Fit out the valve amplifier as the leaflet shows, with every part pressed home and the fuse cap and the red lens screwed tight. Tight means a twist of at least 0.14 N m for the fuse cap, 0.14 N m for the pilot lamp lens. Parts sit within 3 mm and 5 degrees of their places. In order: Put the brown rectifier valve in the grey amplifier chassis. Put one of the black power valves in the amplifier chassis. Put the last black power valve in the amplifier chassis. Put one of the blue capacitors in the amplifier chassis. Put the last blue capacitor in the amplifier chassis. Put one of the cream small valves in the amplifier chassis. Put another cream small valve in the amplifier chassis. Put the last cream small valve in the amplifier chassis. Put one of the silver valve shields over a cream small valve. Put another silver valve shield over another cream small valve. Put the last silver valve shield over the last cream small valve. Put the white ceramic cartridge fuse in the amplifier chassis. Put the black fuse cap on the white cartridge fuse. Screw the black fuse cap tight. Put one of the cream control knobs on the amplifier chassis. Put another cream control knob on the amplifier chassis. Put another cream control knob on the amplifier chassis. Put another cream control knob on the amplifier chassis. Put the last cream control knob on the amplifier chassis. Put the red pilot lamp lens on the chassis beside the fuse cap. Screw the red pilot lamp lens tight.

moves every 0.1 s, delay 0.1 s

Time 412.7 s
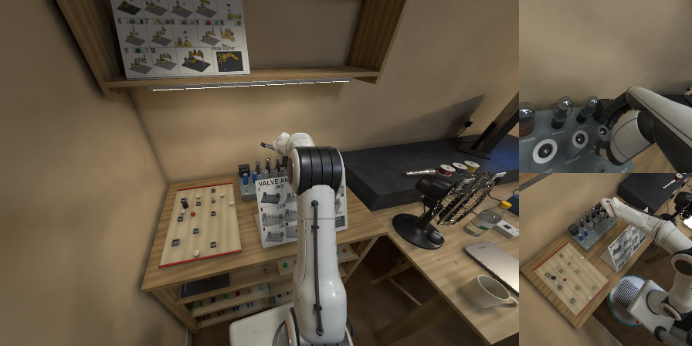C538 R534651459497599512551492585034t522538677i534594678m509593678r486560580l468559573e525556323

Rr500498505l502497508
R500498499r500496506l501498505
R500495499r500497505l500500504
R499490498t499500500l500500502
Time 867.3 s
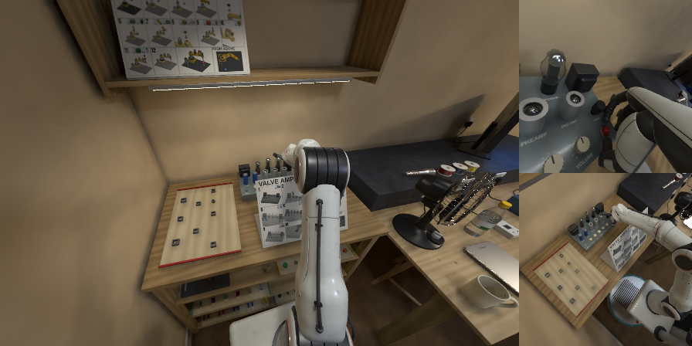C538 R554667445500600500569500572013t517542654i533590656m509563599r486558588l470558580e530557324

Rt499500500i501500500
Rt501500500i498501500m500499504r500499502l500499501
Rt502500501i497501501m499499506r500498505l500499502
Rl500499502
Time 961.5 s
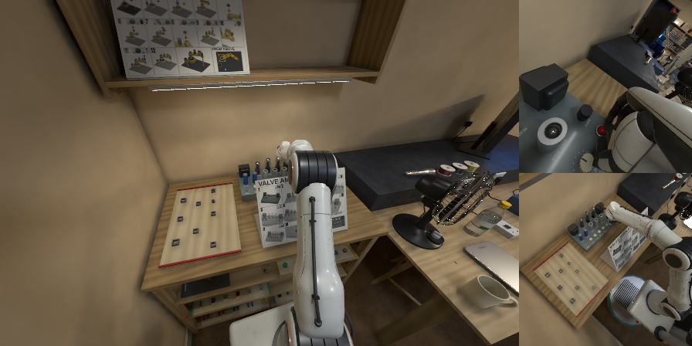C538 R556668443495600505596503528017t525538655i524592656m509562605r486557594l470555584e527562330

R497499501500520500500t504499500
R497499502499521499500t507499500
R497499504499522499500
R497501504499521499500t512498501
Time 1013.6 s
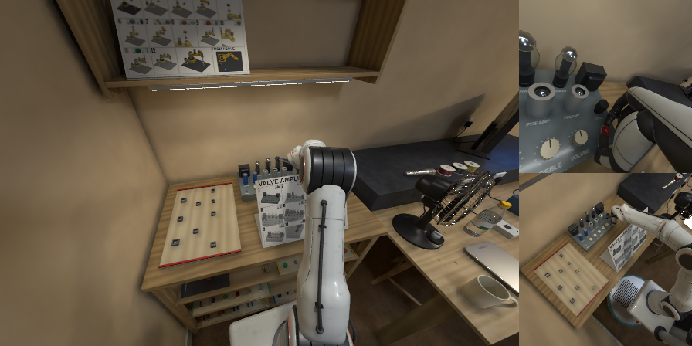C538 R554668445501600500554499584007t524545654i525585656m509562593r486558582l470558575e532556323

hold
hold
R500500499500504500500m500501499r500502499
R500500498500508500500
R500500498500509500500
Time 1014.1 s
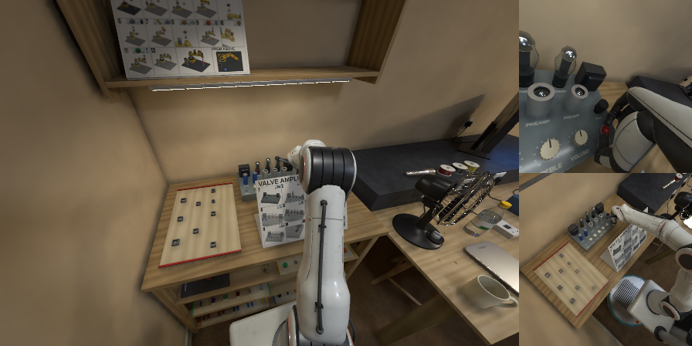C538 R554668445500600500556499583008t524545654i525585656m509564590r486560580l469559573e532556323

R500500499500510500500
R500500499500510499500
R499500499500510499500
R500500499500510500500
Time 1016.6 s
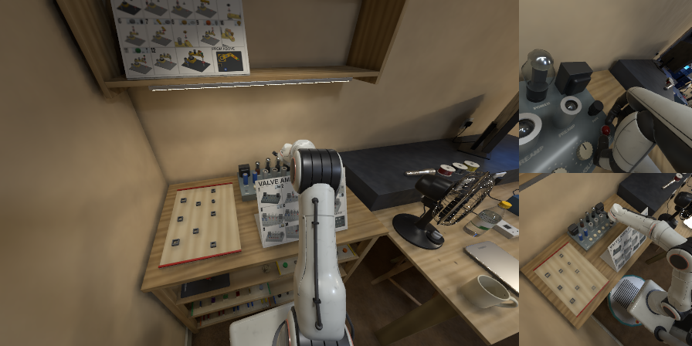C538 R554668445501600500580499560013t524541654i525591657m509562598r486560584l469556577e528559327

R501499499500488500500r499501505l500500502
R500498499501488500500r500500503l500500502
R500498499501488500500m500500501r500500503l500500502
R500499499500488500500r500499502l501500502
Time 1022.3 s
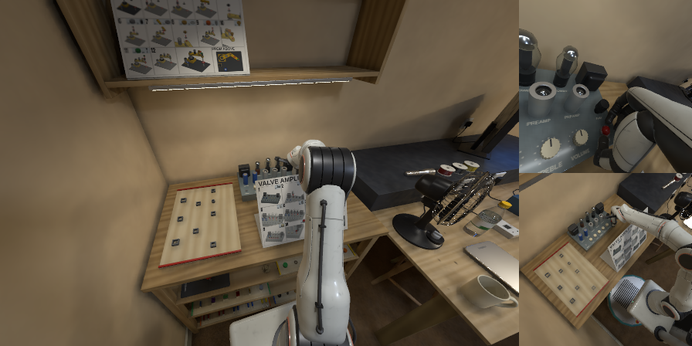C538 R554668445501600500553499584014t524541654i525591656m509561606r486558593l470556584e532556323

hold
Rt500505500i500495500
hold
Ri500495500
Rt501498500i500499500
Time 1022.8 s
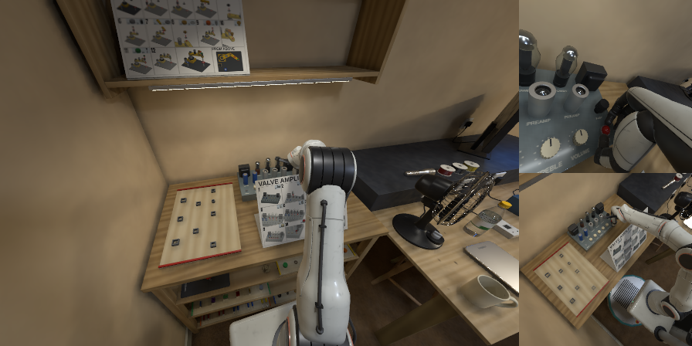C538 R554668445501600500554499584009t524544654i525587657m509561606r486557594l470556585e532556323

Rt501501499i501497498m500500499r500500499l500500499
Rt501504498i501495497m500500496r500500496l500500496
Rt501507498i501493497m500499495l501500496
Rm500500495r500500496l501501496
Rt501507498i501494498m500500495r500500496l501501496
R500499499t500507498i501493498m500500495r500500496
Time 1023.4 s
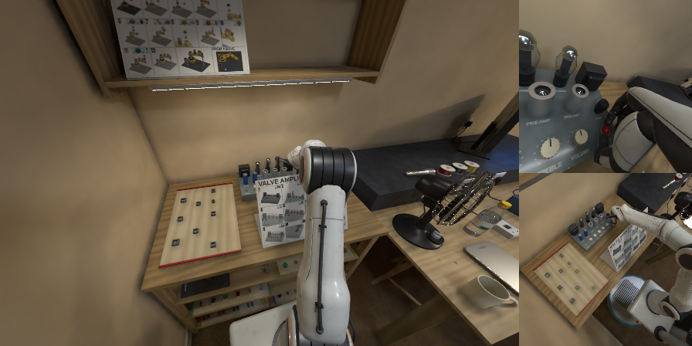C538 R554668445501600500554499584008t525545654i525586656m509561601r486557590l470556581e532556323

Rm500500496r500501496l500501497
Rt500508497m500500496r500501496l500501497
Ri501493497m500500496r500501496l500501497
R500500498500502500500m500500496r499501496l500501497
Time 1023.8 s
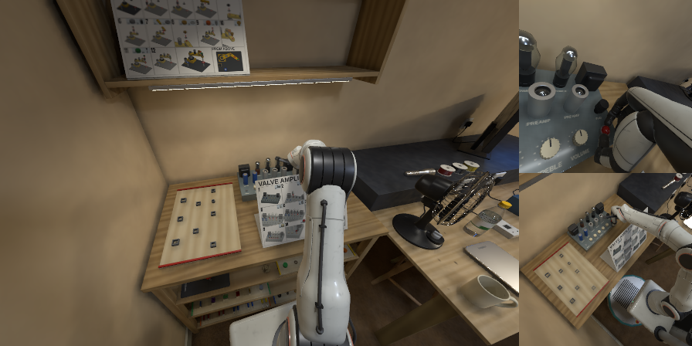C538 R554668445501600500554499584007t524545654i525585656m509561595r486558584l470558576e532556323

R500500498500506500500
R500500499500509500500m500502498r499502498l500501498
R500500498500510500500
R500500498500510499500
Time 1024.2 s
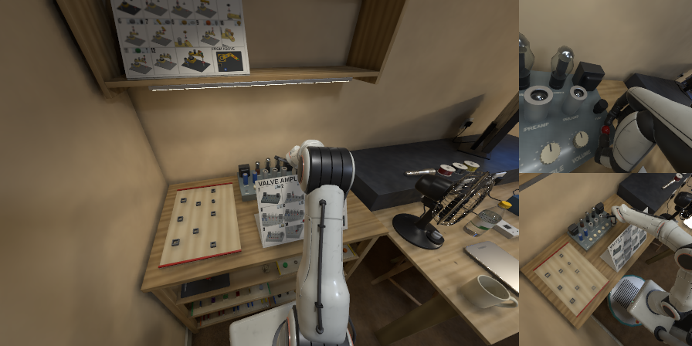C538 R554668445500600500560499580007t524545654i525586656m509562591r486559581l469559573e531556323

R500500499500510499500t501507498m500501499r500502499
R500500499500510500500
R500500498499510500500
R500500498499509500500
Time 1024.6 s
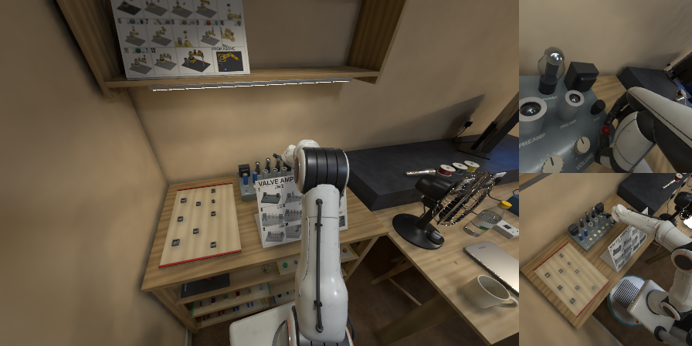C538 R554668445501600501571499570008t524545654i525585656m509564589r486561580l469559572e529557325

R500500498500509500500
R500500499500508500500
R500500499
hold
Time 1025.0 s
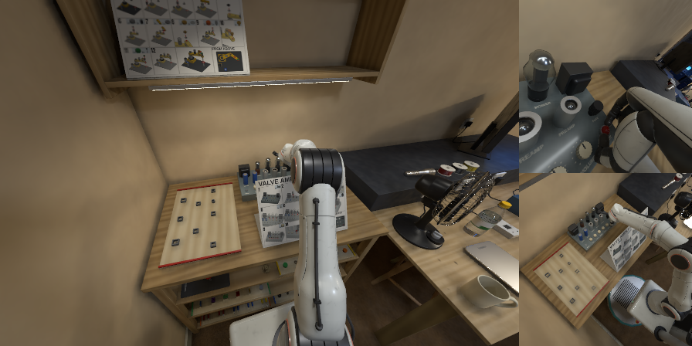C538 R554668445500600500580500560008t524545654i525585656m509564589r486561580l469559572e528559327

hold
Rt501504499i501496499
Rt499500500i500499500
Rt500499500i500501500
Rt500498500i500502500
Rt500498500i499502500
Rt500497500i499503500
Rt500497500
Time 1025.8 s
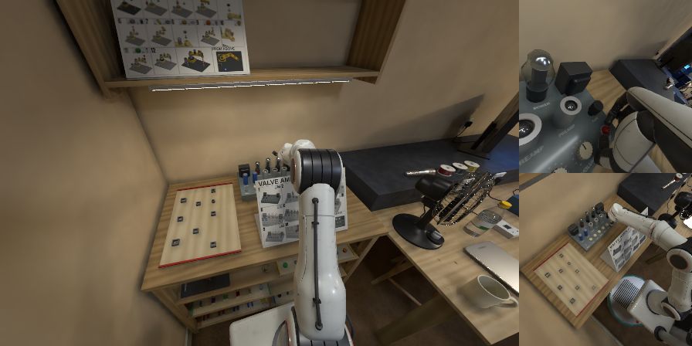C538 R554668445500600500580500559011t524543654i525588657m509564589r486561580l469559572e528559327

Rt500499500i500502499m500500501r500500501l500500501
Rm500499507r500500504l500499502
Rt501501500i500501500m500497510r500497508l501497507
R500499499500497500500m500498511r500498505l501498505
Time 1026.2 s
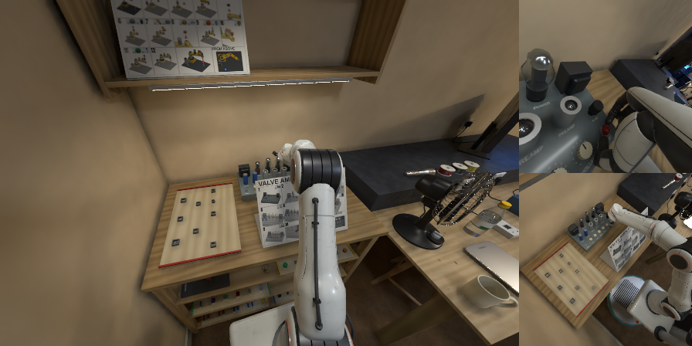C538 R554668445500600500580500559015t524541654i525590656m509563591r486561581l469559573e528559327

R500499499500492500500m500500508r500497508l501498508
R500499499501489500500m500501506r500498506
R500499499501488500500r500498505l501499505
R500498500500488500500r500500503
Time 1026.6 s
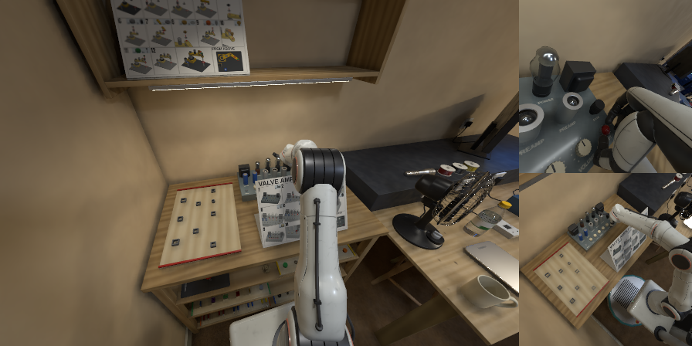C538 R554668445501600499576500565014t524541654i525591657m509561603r486558589l470556581e529558326

R501498500500488500500
R501499499501487500500
R500499499501487501500
R500498499500491501500
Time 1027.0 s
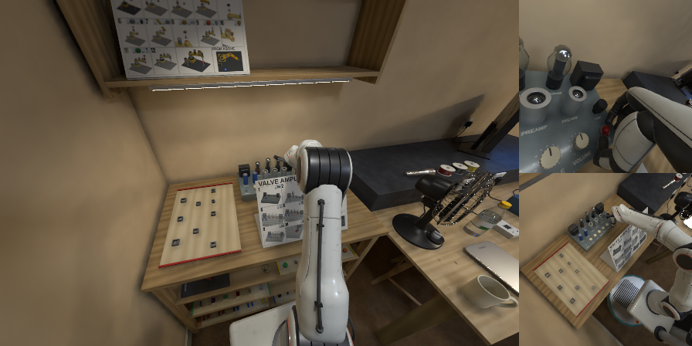C538 R555668445501600500562499578014t524542654i525591657m509562605r486557593l470555584e531556324

R501498499500496500500
R500499499
hold
hold
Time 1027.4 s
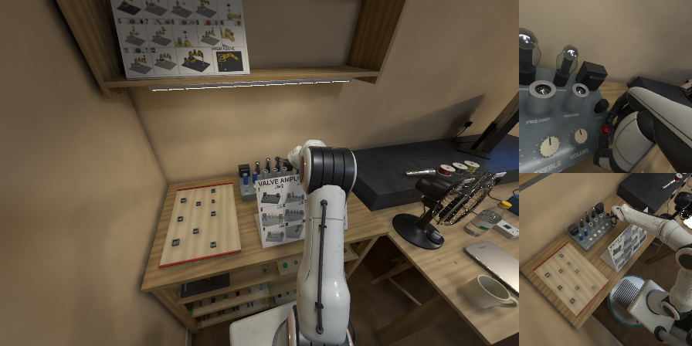C538 R554668445501600500553499585014t524542654i525591657m509562605r486557594l470555584e532556323

Rt500505500i501495500
hold
Ri500495500
Rt500499500i500499500
Rt500502499i500497498m500500499r500500499l500500499
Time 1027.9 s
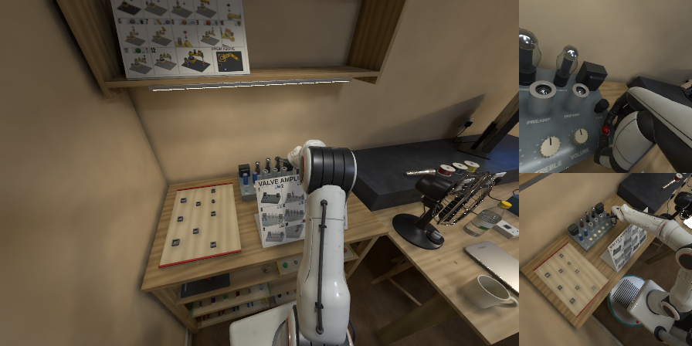C538 R554668445501600500553499585009t524544655i525588657m509562605r486557594l470555584e532556323

Rt501506497i501493496m500500495r500500496l500500496
Rt501508497i501492496l501500496
Rm500500495r500500496l501501496
Rt501509497i502492497m500500496r500500496l501501496
Rm500500496r500500496
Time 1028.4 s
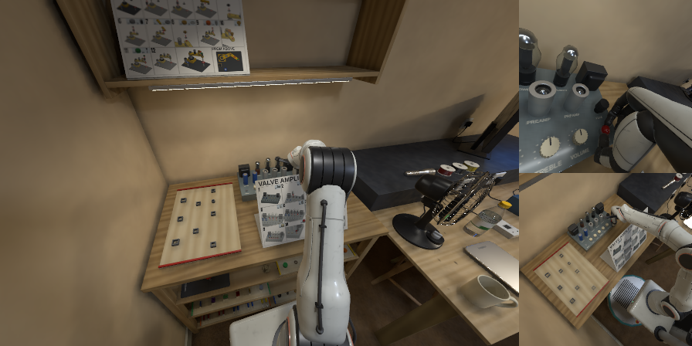C538 R554668445501600500553499585008t525545654i525586656m509562599r486557589l470556580e532556323

Ri501492497m500500496r500501496l500501497
Rm500500496r500501496l500501497
Rm500500496r500501496l500501497
R500500499500502500500m500500496r499501496l500501497
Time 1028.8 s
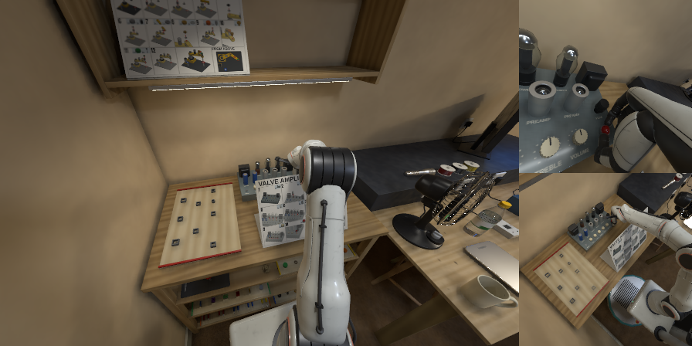C538 R554668445501600500553499585007t525545654i525586656m509562594r486558584l470557575e532556323

R500500499500506500500
R500499499500509500500m500501497r499502498l500501498
R500499499500510500500
R500500499500511500500
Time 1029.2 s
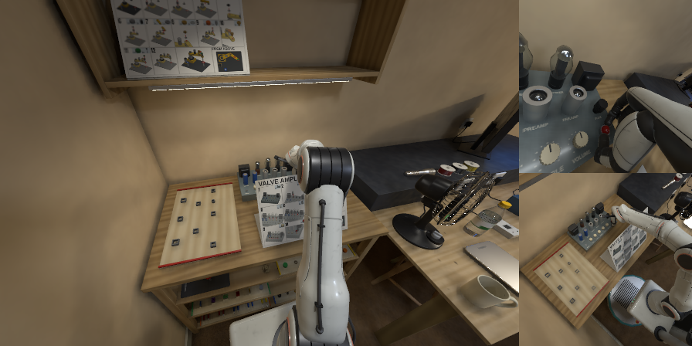C538 R554668445501600500561500579008t524545654i525586656m509563590r486559580l469559572e531556324

R500500499500511500500m500501500r500502499l500501500
R500500499500510499500
R500500499500510499500
R499500499500510500500
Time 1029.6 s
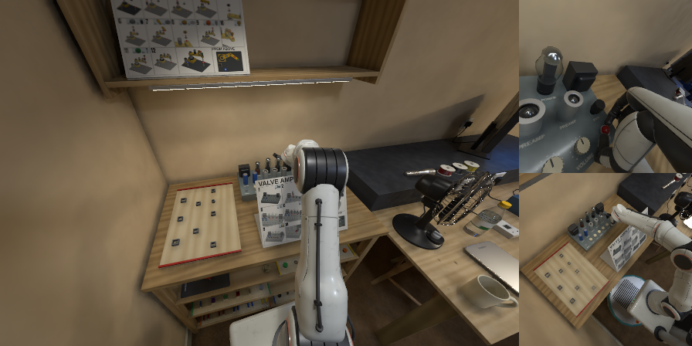C538 R554668445501600500573499569008t524545654i525586656m509564589r486561579l469560572e529558325

R499500499500510500500
R500500499500507500500
hold
R500500499499501499500
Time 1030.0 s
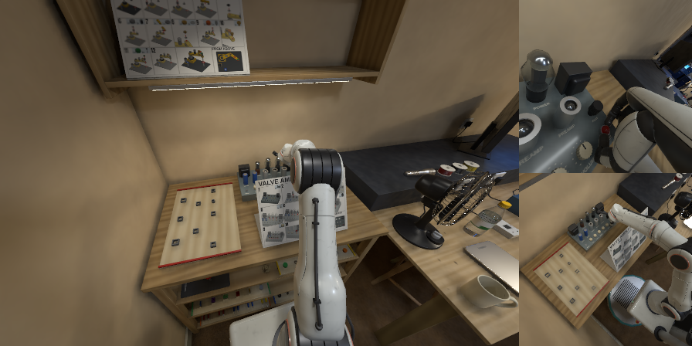C538 R554668445500600500581500559008t524545654i525586656m509564589r486561579l469560572e528559327

hold
R500500499500500500500
Rt501504498i501496498
Rt500500501i500499500
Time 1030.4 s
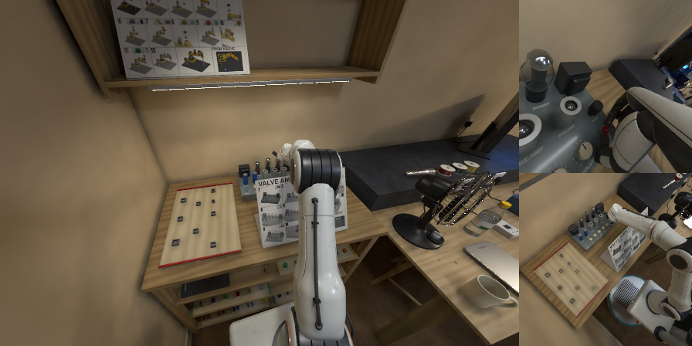C538 R554668445501600500581499559008t524545654i525586656m509564589r486561579l469560572e528560327

Rt500499500i500501500
Rt500498500i500502500
Rt500498500i500502500
Rt500497500i499502500
Ri499502500
Rt500499500i500501500
Rt500501500i500502500m500498507r500500504l500499502
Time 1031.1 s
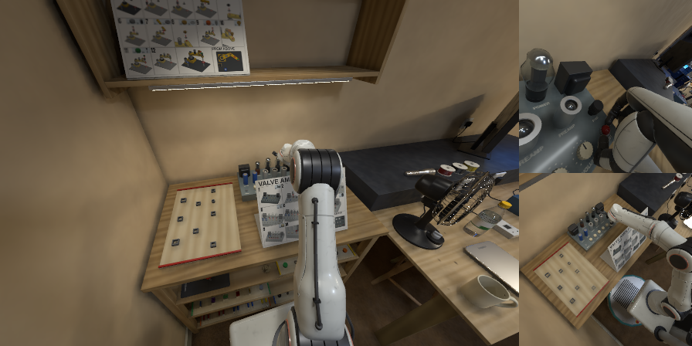C538 R556668444501600500581499559014t524541654i525590656m509564589r486561579l469560572e529560326

Ri500501500m500497510r500499506l501497507
R500498499500497500500m500498511r500495507l502495507
R500498499500492500500m499500508r500497508l501498507
R500499499500489500500m499501506r500500505
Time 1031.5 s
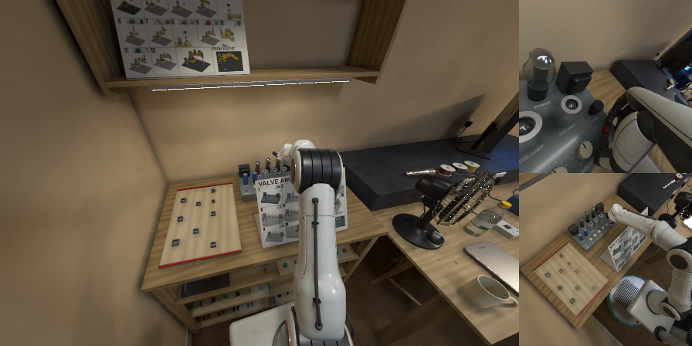C538 R554668445501600500580500560013t524542654i525591656m509561599r486559586l469556578e528559327

R501499499501488500500r500501505l500501504
R500498500501487500500r500500503
R500498499500487500500
R500499499500488501500m500500501r500499501l501499501
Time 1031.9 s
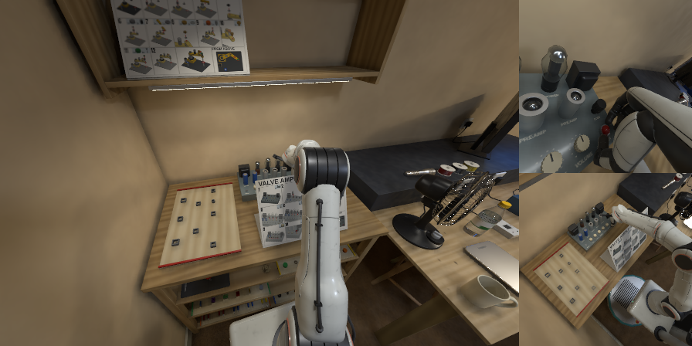C538 R554668445502600500566499575013t524542654i525591657m508562604r486558593l469556583e530557325

R501499499501488501500r500499501
R501498500501490500500
hold
hold
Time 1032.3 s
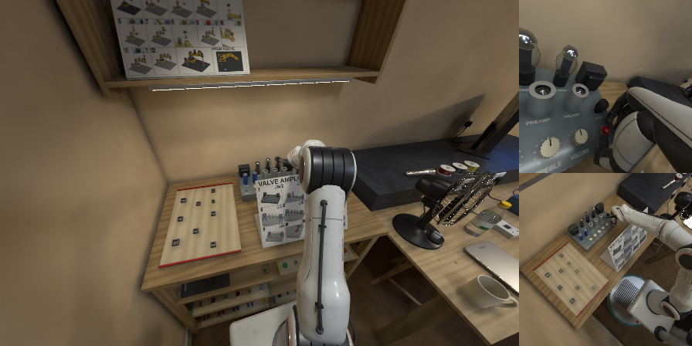C538 R554668445502600500553499585013t524542654i525591657m509561605r486557594l470555584e532556323

hold
Rt500505500i500495500
hold
Rt500499500i500495500
Ri501495500
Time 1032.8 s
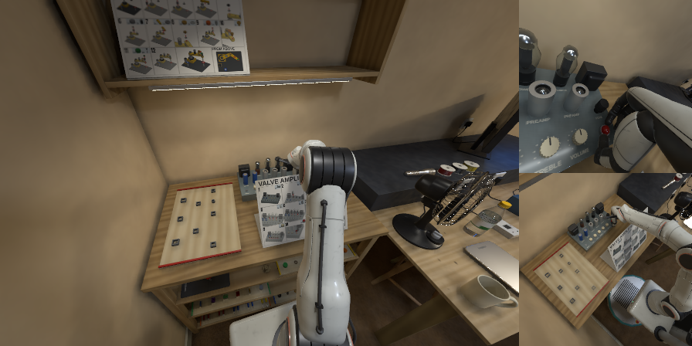C538 R554668445501600500553499585009t524544655i525588657m509561605r486557594l470555584e532556323

Rt501502499i501497498m500501500r500500499
Rt501507498i501494497m500500496r500500496l500501497
Rt501510497i501492496m500500495l501500496
Rt501508497m500500495r500500496l501501496
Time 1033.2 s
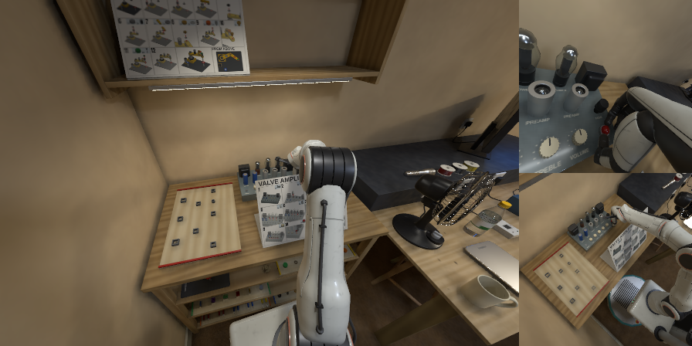C538 R555668445501600500553499585009t524544654i525586656m509562604r486557592l470555584e532556323

Rt501509497i502491496m500500495r500500496l501501496
Rm500500496r500500496
Rm500500496r500501496l500501497
Rm500500496r500501496l500501497
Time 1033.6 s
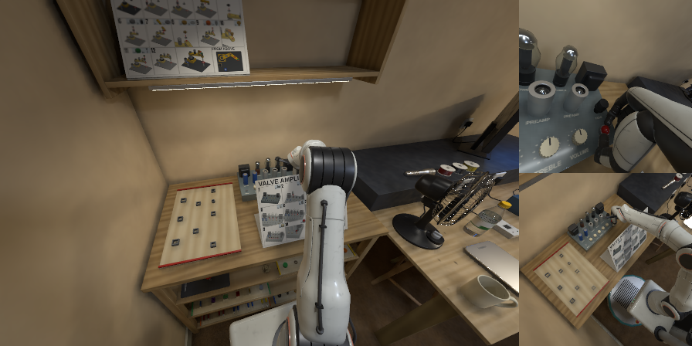C538 R555668445501600500553499585007t524545654i526586656m509562597r486557586l471557578e532556323

Rm500500496r500501496l500501497
R499500499500502500500m500500496r500501496l500501497
R499500499500506500500m500501497l500501497
R499500499500509500500m500501497r499502498
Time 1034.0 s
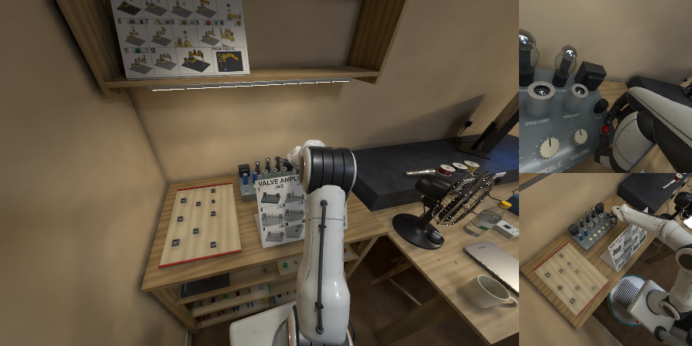C538 R554668445501600500554499584007t524545654i526586656m509562592r486558582l470558574e532556323

R500500499500510500500
R500499499500510500500m500502499r499502499l500501499
R500499499500511500500
R499500499500511500500
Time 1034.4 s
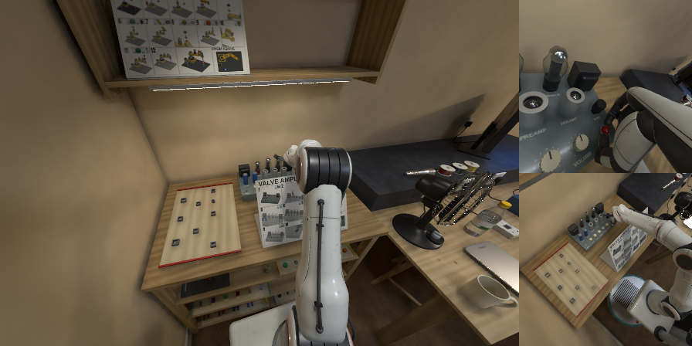C538 R555668445500600500567500574008t523545654i526585656m509564589r486560580l469559572e530557324

R499500499500510499500
R500500499500510499500
R499500499499510500500
R499500499499508500500
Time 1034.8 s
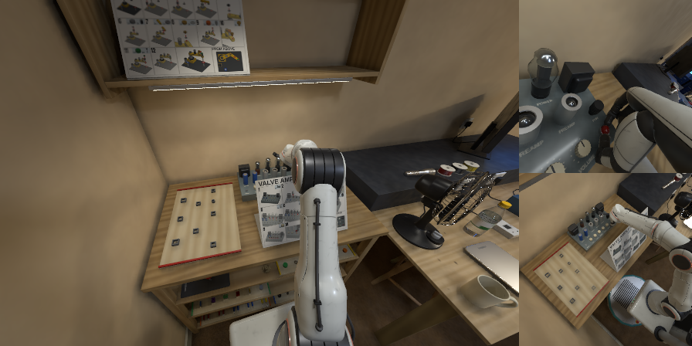C538 R554668445501600501576499565008t522545654i526585656m509564589r486560580l469560572e529558326

R500500499500504499500t504509497i501492497r500501499
R500500499
hold
R500499499500500500500
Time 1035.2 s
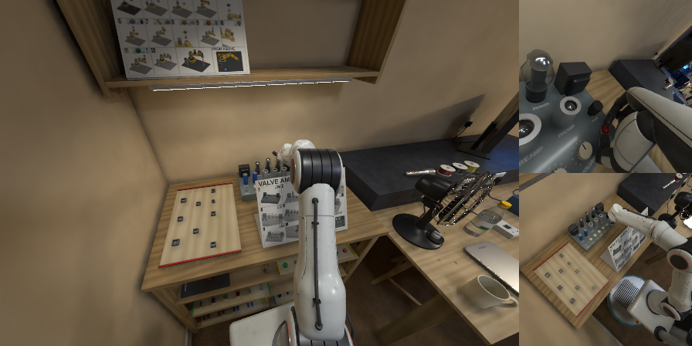C538 R554668445501600500581499559008t522545654i526585656m509564589r486561579l469560572e528559327

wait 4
Rt502505498i500496498
Rt500501500i500499500
Rt500499500i500501500
Rt500498500i500502500
Rt500497500i500502500
Ri500503500
Rt501497500i500503500
Rt501499500m500499502r500499501l500499501
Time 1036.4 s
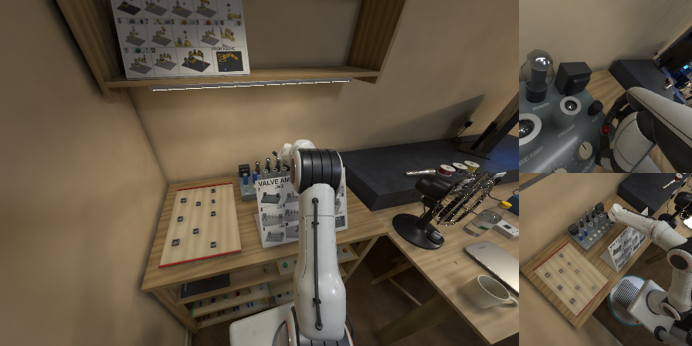C538 R554668445501600500581499559013t522542654i526589657m509564589r486561579l469560572e528559327

Rt501500500i499501500m500499507r500498506l501498505
Rt501501500m500497511r500498505l500498504
R500499499500498500500m500498511r500498509l501498508
R500500499500493500500t501500500m500500508r500500506l500499505
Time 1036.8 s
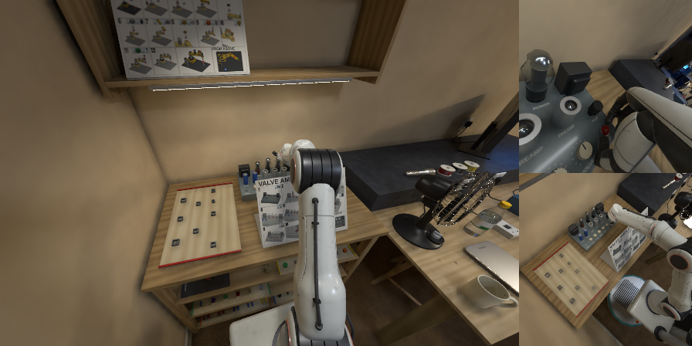C538 R554668445501600500581499559014t523542654i525591657m509563596r486559584l469558576e528559327

R501500499500490500500t501500500m500500505r500500505l500500504
R501499499500489500500r500500503l500500502
R500498500501489500500r500500503l501500502
R500499500501488501500r500499502l501500502
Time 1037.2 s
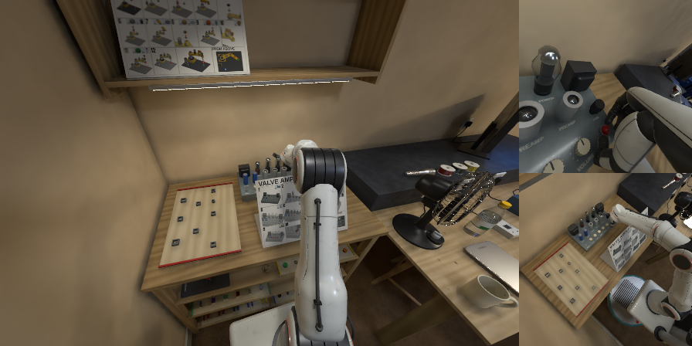C538 R555668445501600500572499569013t524542654i525591657m509561605r486558591l469557581e529558326

R500499500500489501500r500499502l501500502
R501499499500489500500l500499502
R500498499501491500500
Rl500499501
